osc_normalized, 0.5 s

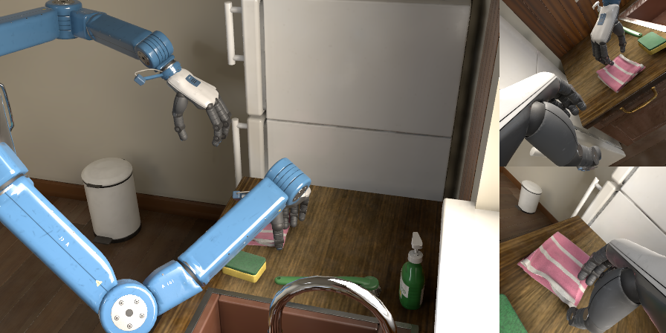R 733 -334 30, 1 3 -100, 51 86 3, 60, tips 21 26 176, 30 107 178, 6 107 178, -17 108 173, -39 111 155. L 676 14 171, -1 0 -100, -70 72 0, 80, tips 22 -16 176, 29 -117 178, 6 -117 178, -17 -118 173, -39 -120 155. Camera 105 -1440 1001, 38 77 -52, 88 -47 -4

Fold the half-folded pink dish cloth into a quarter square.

[-0.001, 0.005, -0.068, 0.000, -0.013, 0.001, 0.12, 0.000, 0.000, 0.000, 0.000, 0.000, 0.000, 0.000, 0.000, 0.000, 0.000, 0.000, 0.000, 0.000, 0.000, 0.000, -0.002, 0.001, 0.001, 0.000, 0.000, 0.000, -0.18, 0.000, 0.000, 0.000, 0.000, 0.000, 0.000, 0.000, 0.000, 0.000, 0.000, 0.000, 0.000, 0.000, 0.000, 0.000]
